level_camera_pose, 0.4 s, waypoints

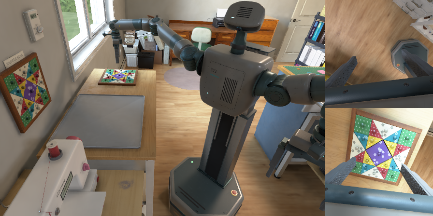R -338 581 1556, 0 100 0, -15 0 99, 128. L 396 476 331, 0 100 0, -71 0 71, 128. Base. Camera 1594, 3 56 83, 100 -5 0
R415645639500600500485500599128 L599619333500600500429500571128 B500500500

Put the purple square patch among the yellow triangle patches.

R415628638501600500485500599128 L599619333500600500430500571128
